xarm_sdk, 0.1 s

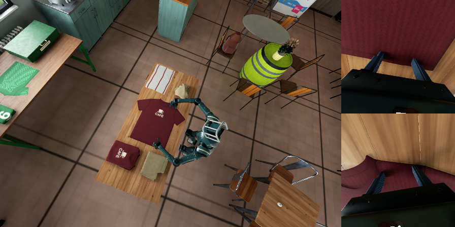R 582 -284 794, 0 1 -100, -100 -5 0, 74. L 550 340 795, 1 0 -100, -100 -5 -1, 76. Base. Camera 549 603 2724, 1 -37 -93, -91 -39 15
right.set_servo_cartesian([582.1, -284.0, 794.3, -179.8, 0.4, -87.1])
right.set_gripper_position(571)
left.set_servo_cartesian([550.2, 340.2, 794.6, -179.7, 0.1, -86.9])
left.set_gripper_position(589)
base.move(0.0, 0.0, 0.0)

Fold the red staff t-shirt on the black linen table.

right.set_servo_cartesian([582.1, -284.0, 789.5, -180.0, 0.4, -87.1])
right.set_gripper_position(569)
left.set_servo_cartesian([550.2, 340.2, 789.9, -179.8, 0.1, -86.8])
base.move(-0.1, -0.2, 0.0)
